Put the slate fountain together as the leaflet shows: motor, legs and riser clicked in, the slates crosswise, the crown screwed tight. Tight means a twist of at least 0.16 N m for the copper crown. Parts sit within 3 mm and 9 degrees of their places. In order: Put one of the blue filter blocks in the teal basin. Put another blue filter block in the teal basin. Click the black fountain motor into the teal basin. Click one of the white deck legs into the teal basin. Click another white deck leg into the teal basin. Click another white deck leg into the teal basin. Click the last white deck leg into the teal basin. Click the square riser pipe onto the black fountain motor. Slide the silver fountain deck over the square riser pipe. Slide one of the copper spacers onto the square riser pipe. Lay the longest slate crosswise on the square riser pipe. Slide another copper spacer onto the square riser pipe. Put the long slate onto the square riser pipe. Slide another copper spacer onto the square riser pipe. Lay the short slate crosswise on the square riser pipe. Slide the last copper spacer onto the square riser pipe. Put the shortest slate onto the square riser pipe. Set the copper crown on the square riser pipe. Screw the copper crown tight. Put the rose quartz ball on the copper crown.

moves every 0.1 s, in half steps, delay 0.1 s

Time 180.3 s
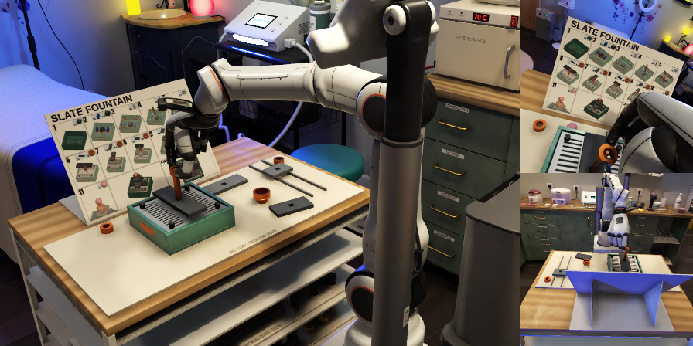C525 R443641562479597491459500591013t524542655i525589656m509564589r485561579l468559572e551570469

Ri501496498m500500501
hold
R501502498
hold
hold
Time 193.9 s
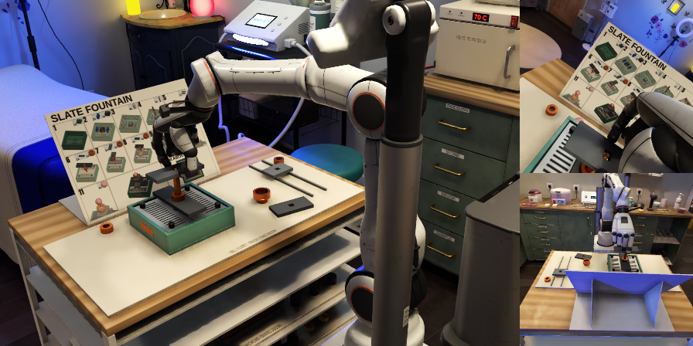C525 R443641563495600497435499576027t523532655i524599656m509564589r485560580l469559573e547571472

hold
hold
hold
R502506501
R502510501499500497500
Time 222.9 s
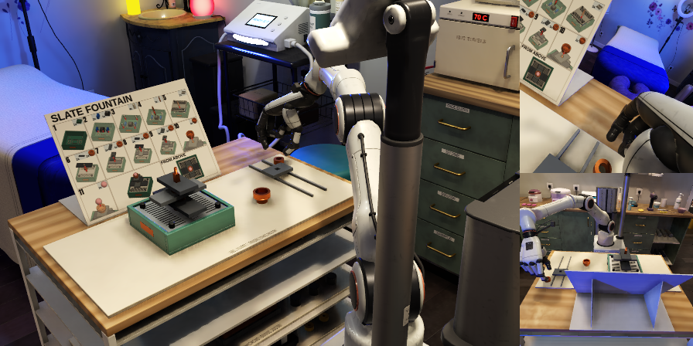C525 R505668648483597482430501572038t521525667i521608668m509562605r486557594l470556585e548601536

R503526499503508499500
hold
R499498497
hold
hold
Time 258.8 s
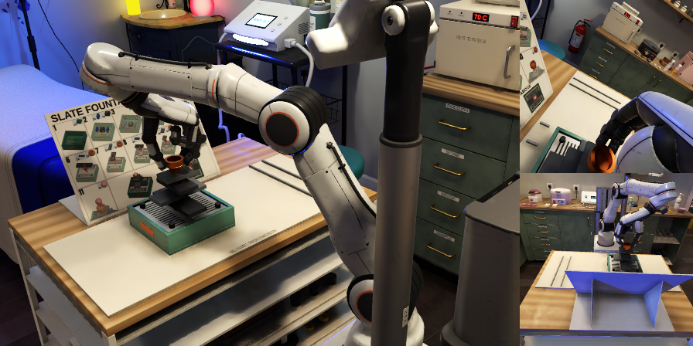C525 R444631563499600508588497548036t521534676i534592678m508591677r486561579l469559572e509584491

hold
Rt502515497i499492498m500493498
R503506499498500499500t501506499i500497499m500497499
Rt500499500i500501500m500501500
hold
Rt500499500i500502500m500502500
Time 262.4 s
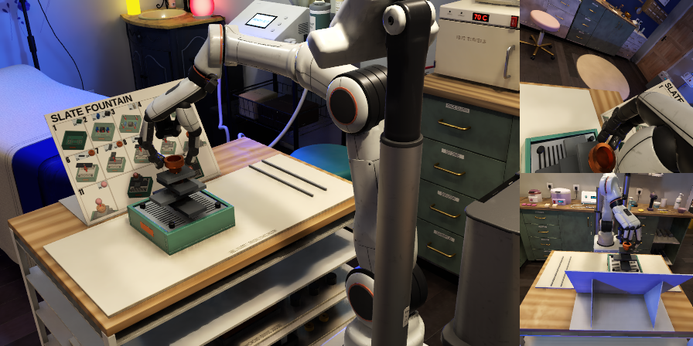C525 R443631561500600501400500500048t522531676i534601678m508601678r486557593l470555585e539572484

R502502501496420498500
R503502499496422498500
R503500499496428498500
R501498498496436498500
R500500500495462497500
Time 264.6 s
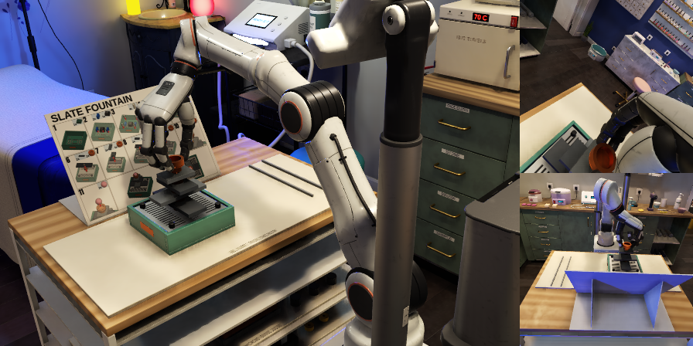C525 R444631562500600500438500422037t522536676i534594678m509596677r486557589l470556580e521586510

R501502498503540499500r500501496l500501497
R501502498502562501500t501515497r500501496l500501497
R503500499501578503500t502516496i498492498m500494498r499501496l500501497
R502500501502582501500t502518496m500493498l500501497
R502500501504582502500r499502498
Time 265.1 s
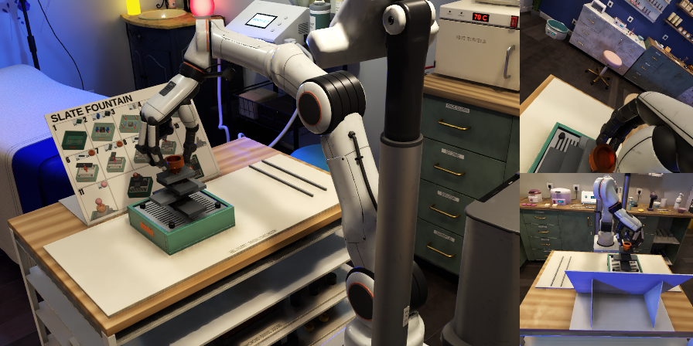C525 R443631561502600498407501464037t521536676i534594678m509595677r486558582l470558574e533576494

R503500499505576503500i499491498l500501498
R503500499505568503500r500502499l500501499
R502500501504564502500
R502500501504562502500r500502499
R503500499504560500500
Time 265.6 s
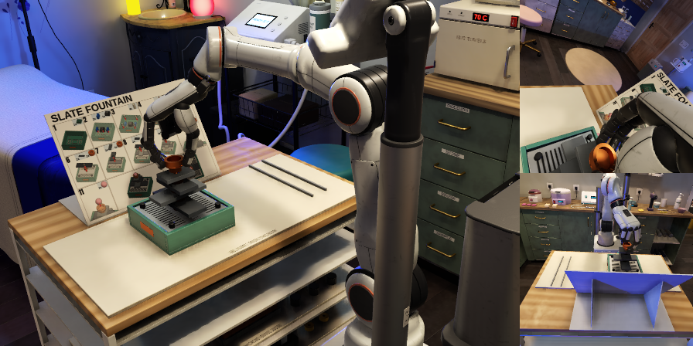C525 R443631562500600498405501531036t521536676i534593678m509595677r486560580l469559572e543571478

R503500499503558499500
R503502499503556499500
R503502499504556497500
R503502499502558496500
R502502501501558498500
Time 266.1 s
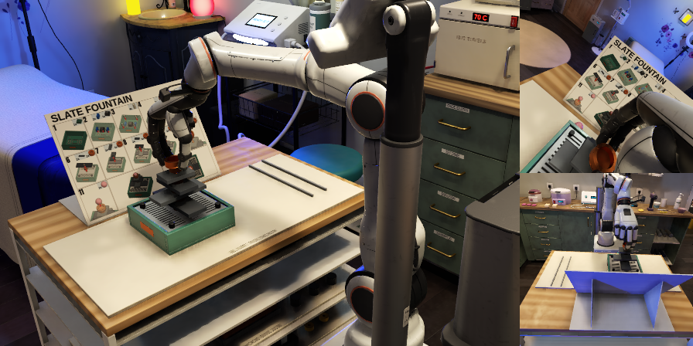C525 R443631562500600499432501573036t521537676i534594678m509595677r486561580l469559572e547571473

R502502501501564498500
R504500502501570498500
R504500502500574496500
R504502502500582496500
R504502502500588496500
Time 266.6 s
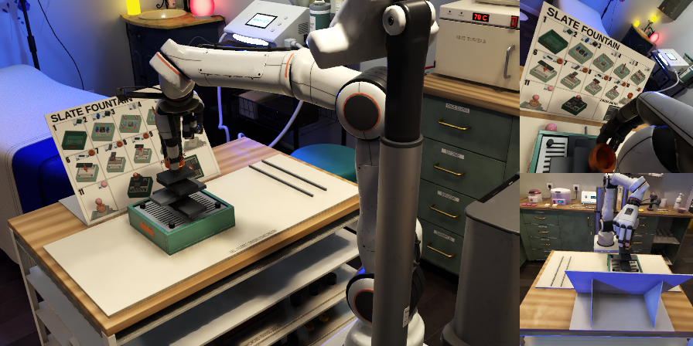C525 R443631562498600500489500599036t522536676i534594678m509595677r486561580l469559572e541571475

R504502502497586496500
R504502502497580496500
R502502501497574496500
R504502500497566496500
R504502500496558495500
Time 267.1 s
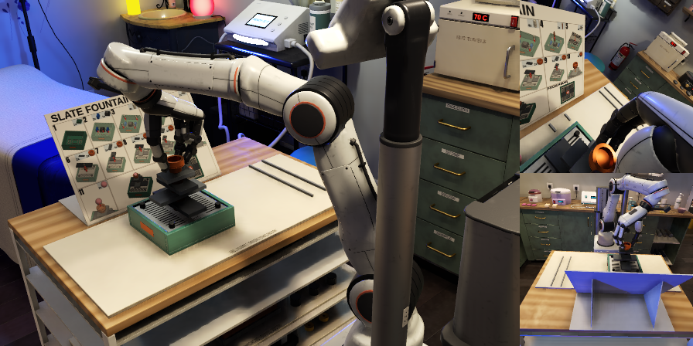C525 R443631563498600501563500578036t521536676i534593678m509595677r486561580l469559572e519578485

R504500500495554497500
R503502499496540498500
R503502499498516499500
hold
hold
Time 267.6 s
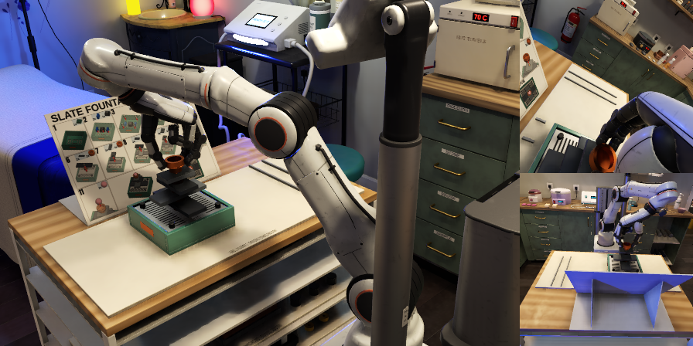C525 R443631563499600501588500547036t521536676i534593678m509595677r486561580l469559572e507586493

Rt503517496
Rt502508499i499496499m500497499
Rt499500500i500501500m500501500
Rt499499500i500501500
Rt500499500i500502500m500502500
Rt500499500i500502500m500502500
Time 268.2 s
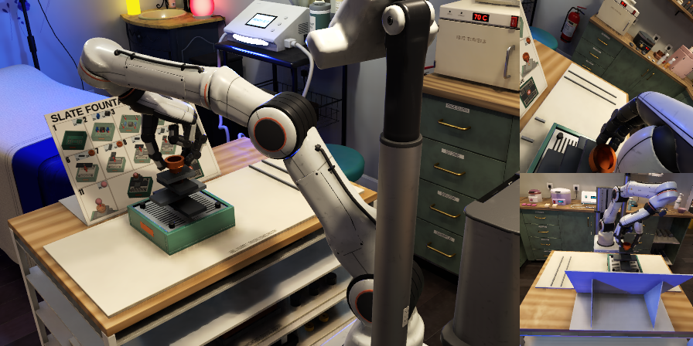C525 R443631563500600500588500547040t521534677i534594678m509596677r486561580l469559572e506586493

Rt500497500i500503500m500504500
Ri500503500m500503500
hold
Rt500500499i500503500r500497504l501498504
Rt500501500m500501500r500496505l500498504
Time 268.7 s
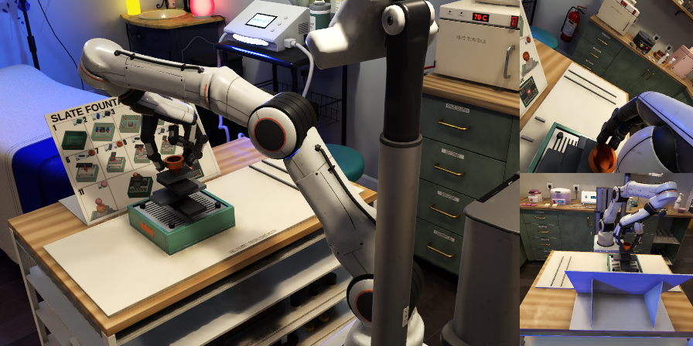C525 R443632563500600500588500547047t521531676i534599678m509600677r486561580l469559572e506586493

R503496499500492500500r500497509l501497508
R503494499500478500500r500499507l500499505
R503494499500462500500r500500506l501500504
R504496500500448500500r500500503l501500502
R503496499501438503500r500500503l501500502
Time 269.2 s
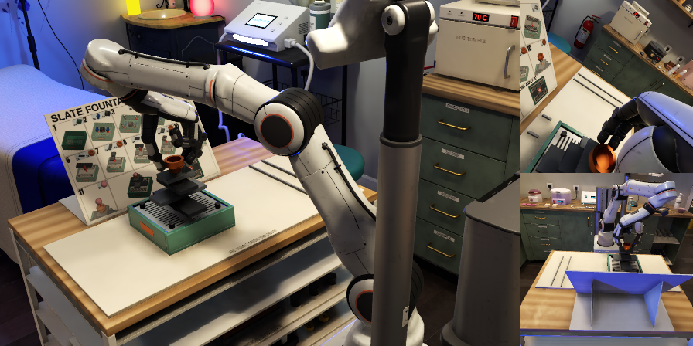C525 R443631563500600499579500561047t521532676i534601678m509601677r486557590l469556581e511583490

R503496499501432503500l500500502
R503496499501424503500r500500502l500500502
R503496499501418503500
R503494499502414505500l501499501
R503496499502410505500
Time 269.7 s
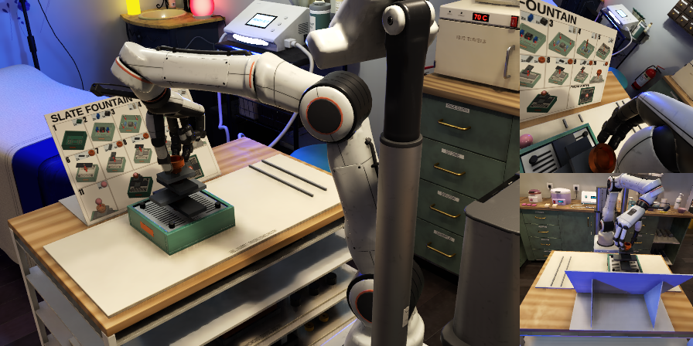C525 R443631563502600498522501597047t521532676i534601678m509601677r486557594l469556584e531573480

R505496498502418505500
R505496498502430505500
R505496498502434505500
R504496500501438503500
R504496502501444503500
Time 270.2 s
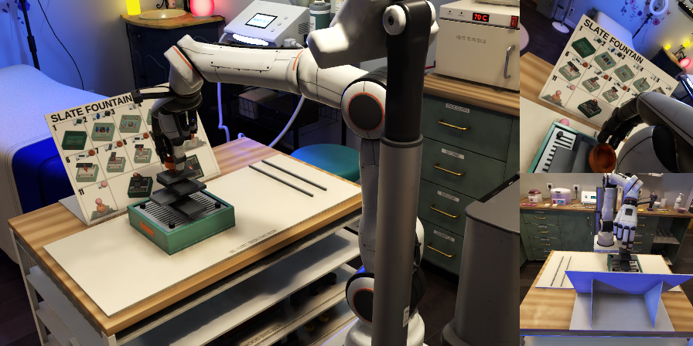C525 R443632562502600499449502586047t521532676i534601678m509601677r486557594l470555584e546571473

R502498501500444504500
R504498502500444504500
R504498502499444502500
R502498501499444502500
R502498501499442502500
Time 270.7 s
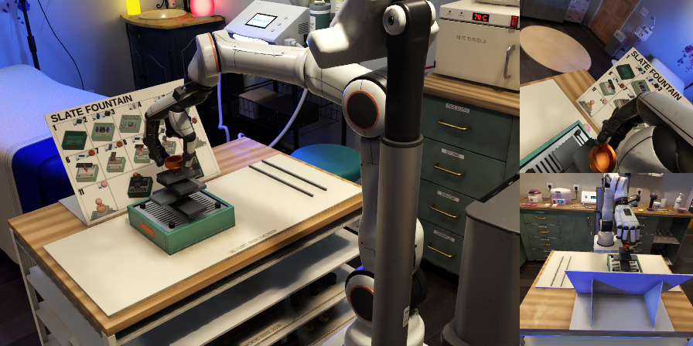C525 R443631562502600500412501548047t521532676i534601678m509601677r486557594l470555584e545571475

R504498500497438501500
R503500499497434501500
R502500501497430501500
R502498501497424501500
R504498502496420500500
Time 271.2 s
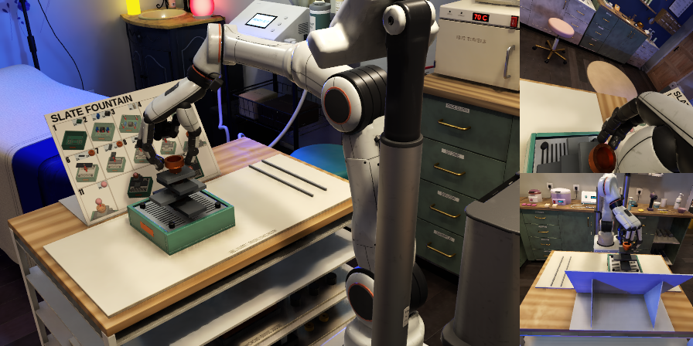C525 R443631561501600502401501488047t521532676i534601678m509601677r486557594l470555584e537573488

R504500500496422498500
R503500499496426498500
R501500498496432498500
R500500500497458496500
hold
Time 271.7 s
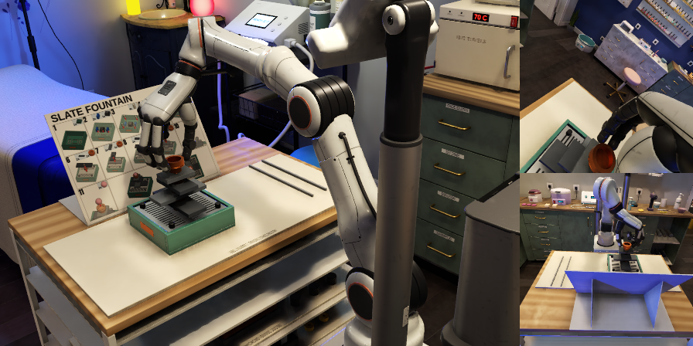C525 R444631562499600502433500426047t521532676i534601678m509601677r486557594l470555584e523584507

R504498497496498498500
hold
hold
Rt500502500i500498500m500499500
Rt500505500i500495500m500496500
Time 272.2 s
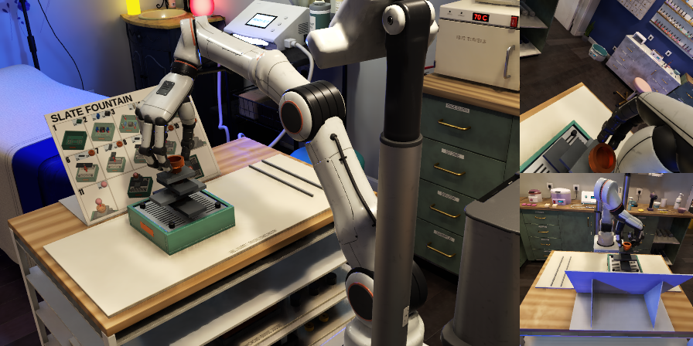C525 R444631562500600500438500421047t521532676i534601678m509601677r486557594l470555584e521586510

hold
Rt500504500i500495500m500496500
R501498498500502500500t500499500i500495500m500501500
R501502498500512500500t500502500i499499500m500499500
R500506500501526498500t501510498i499497499m500497499r500500497l500501498
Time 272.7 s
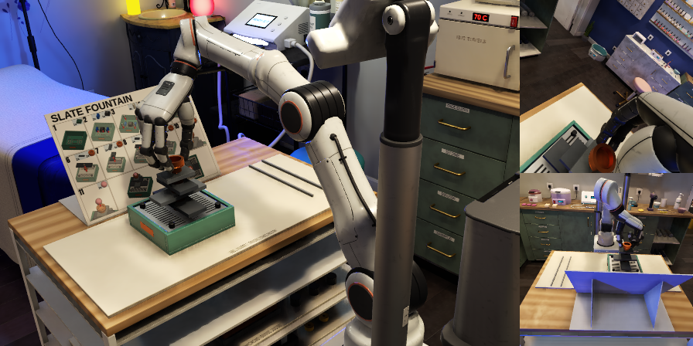C525 R444631561500600500437500423040t521535677i534594678m509598678r486557594l470555584e521585509

R500504500500548500500t502517496i499495498m500494498r500500496l501500496
R501500498500570500500t502518496i499492498m500493498r500500496l501501496
R501500498502578501500r500500496l501501496
R501498498503578504500r500500496l501501496
R501498498504580505500r500500496l500501497
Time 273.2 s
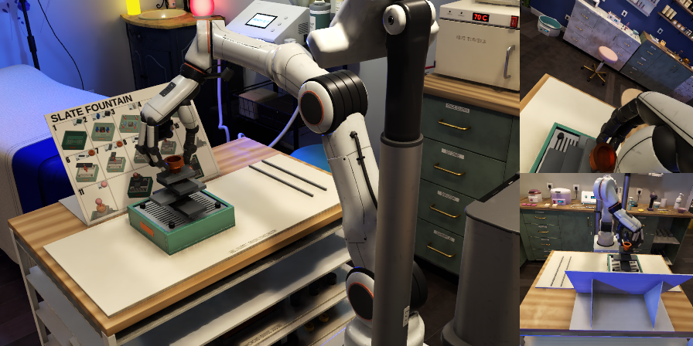C525 R443632562503600498405502469037t521537676i534595678m509596677r486557588l470557579e533575493

R503498499504574505500r500501496l500501497
R501498498504566502500r500501496l500501497
R500498500504564502500
R500498500504562502500r499501497l500501497
R502500501504558502500
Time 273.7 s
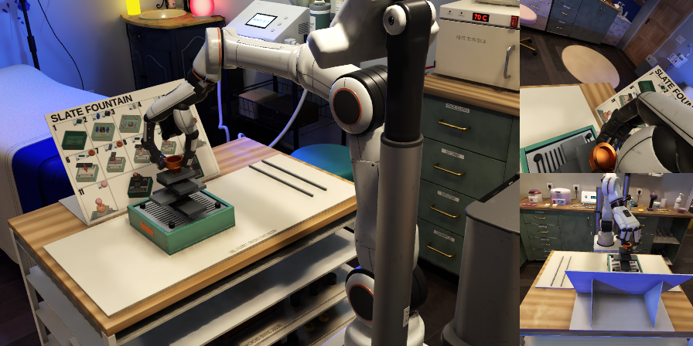C525 R443632562501600498404502529036t521537676i534595678m509596677r486558583l470558574e542571480

R500500500504556500500
R501500498503558499500r500502499l500501499
R502500501503558499500
R502502501503556499500
R502500501503558499500r499502499
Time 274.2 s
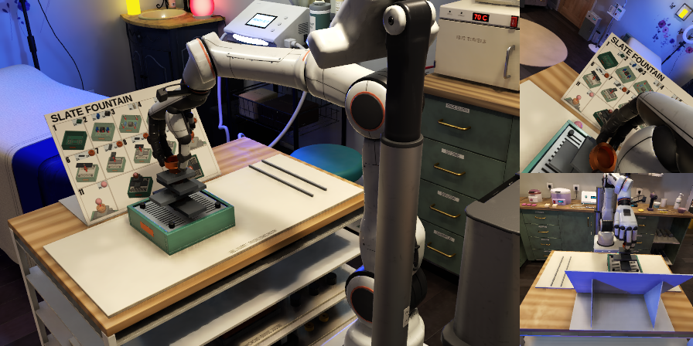C525 R443632562499600498434501576036t521537676i534595678m509596677r486560580l469560572e547571473

R502500501502564496500
R501502503502572496500
R501502503502576496500
R501502503502582496500
R501502503499586497500
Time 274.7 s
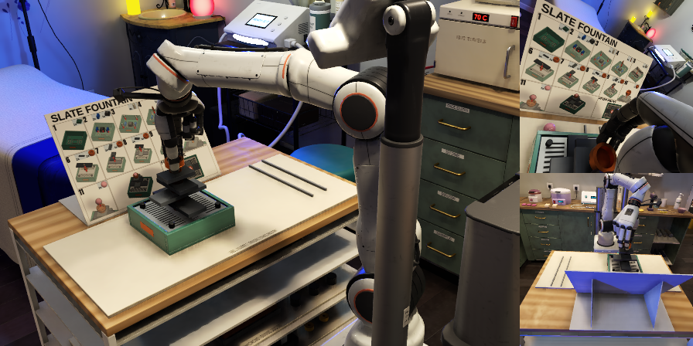C525 R443632562498600499493501600036t521537676i534595678m509596677r485561580l469560572e540571476

R503502504499584497500
R504502502500582496500
R504502502498574495500
R504502502497564496500
R504502502497558496500
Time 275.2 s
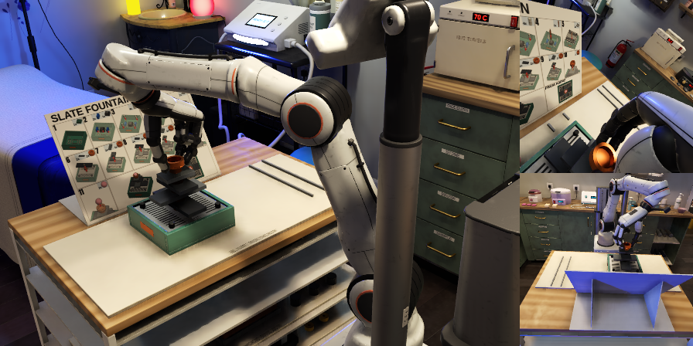C525 R443632562498600501570501572036t521537676i534595678m509596677r485561580l469560572e515580488

R505502503497552496500
R504502502498534499500
R504502502
hold
hold
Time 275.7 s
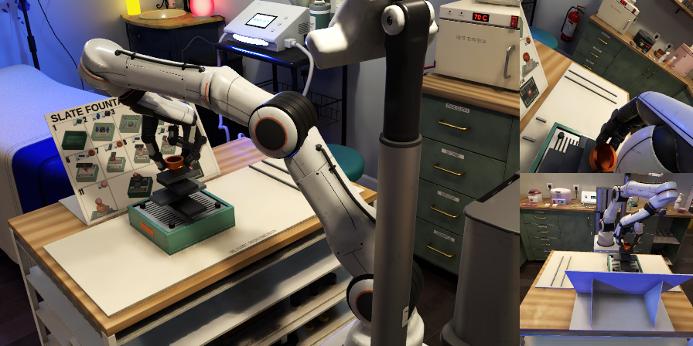C525 R443632563498600501588501547036t520537676i534595678m509596677r485561580l469560572e507586493

Rt502509498i499496499m500497499
Rt500501500i500499500m500499500
Rt500499500i500501500m500501500
Rt500499500i500502500m500502500
Rt500499500i500503500m500503500
Rt500498500i500503500m500503500
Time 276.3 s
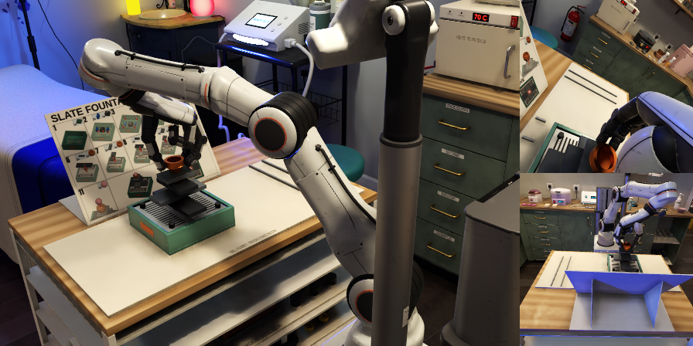C525 R443632563499600500588501547041t520534677i534596678m509597677r485561580l469560572e506586493

Rt500497500i500503500
hold
hold
Rt501500500i500502500r500500504l500499502
R503496499500494500500m500501500r500499506l501497508
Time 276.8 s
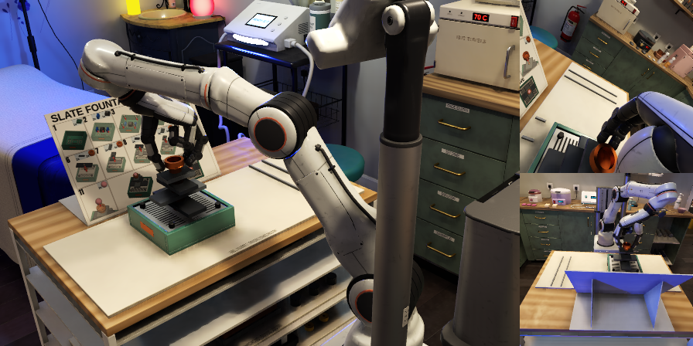C525 R443632563499600500588501547047t520532677i534600678m509600677r485561580l469560572e507586493

R503494499500482500500r500498505l501498505
R504494500500464500500i499500500r500497509l501498507
R503494499500448500500l501499506
R503496499502438501500r500498505l501499505
R503496499501432503500r500500502
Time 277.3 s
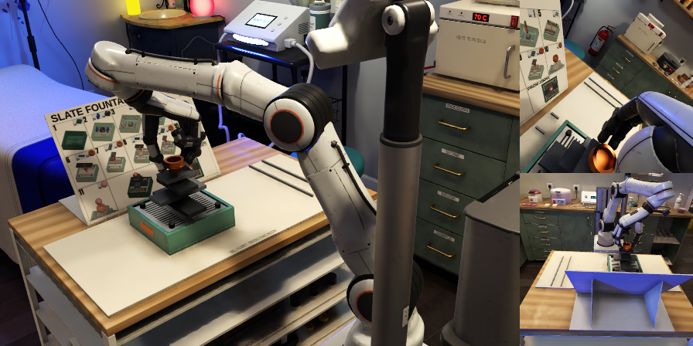C525 R443632563501600499564500577048t521532677i533601678m509601677r486557592l470556583e517579487

R503496499501424503500r500500502l500500501
R502496501501418503500r500500501
R503496499502414505500
R504496497502408505500
R505494498502416505500
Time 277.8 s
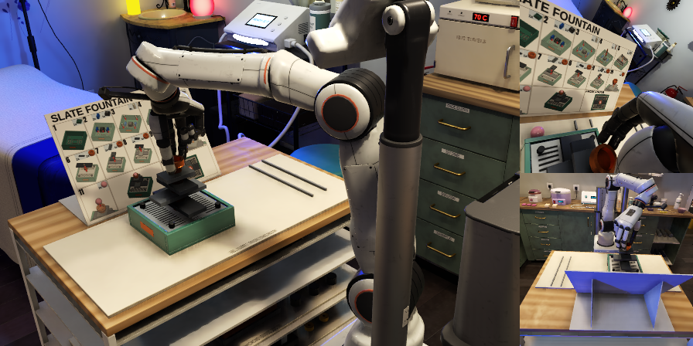C525 R443632563501600498499502600048t521532677i533601678m509601677r486557594l469556584e535572479

R504494500502428505500
R503496499502434505500
R503496499500440504500
R504496500501442503500
R504496502501444503500
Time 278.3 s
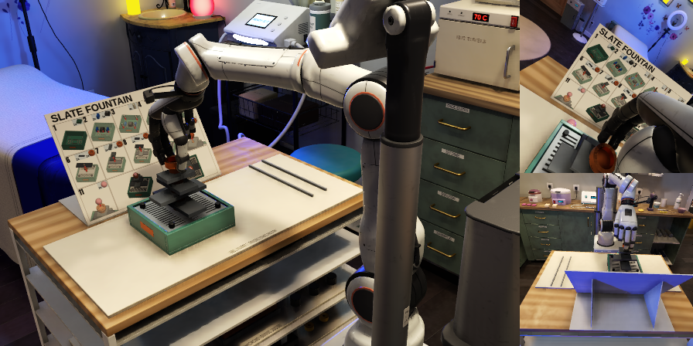C525 R443632562501600499437502577048t521532677i533601678m509601677r486557594l469556584e546571473

R502496501500444504500
R503498499498444504500
R504498500499444502500
R504498500499444502500
R502498501499440502500
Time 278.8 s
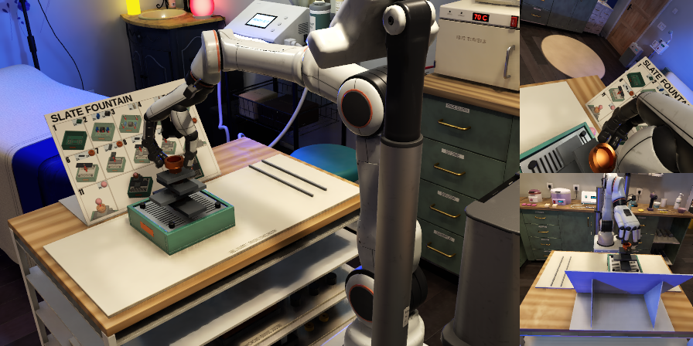C525 R443631562501600500406501534048t521532677i533601678m509601677r486557594l469556584e544571477

R502498501497434501500
R502498501497432501500
R503498499497424501500
R503498499496418498500
R502500501496422498500
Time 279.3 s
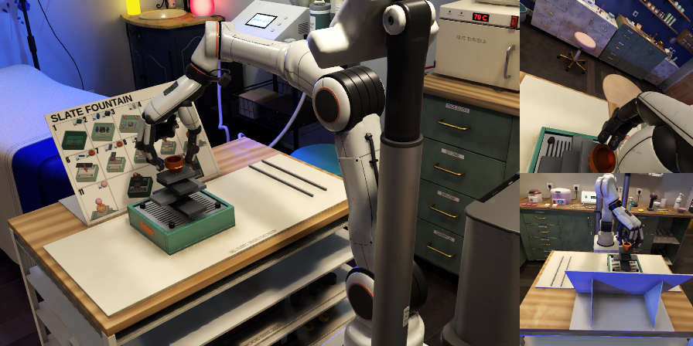C525 R443631561500600502405501468048t521532677i533601678m509601677r486557594l469556584e535575491

R504500502496426498500
R504500502496430498500
R500500500495456497500
R501500498496484495500
hold
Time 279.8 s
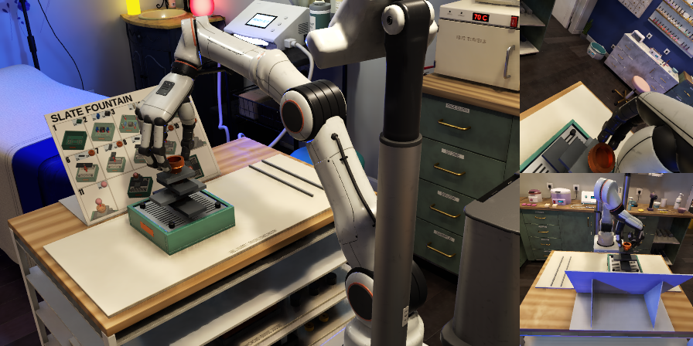C525 R444631562500600501438500422048t521532677i533601678m509601677r486557594l469556584e521585509

R501500498498500499500
hold
Rt500502500i500498500m500499501
Rt500505500i500495500m500496501
R503498499t500505500m500495500
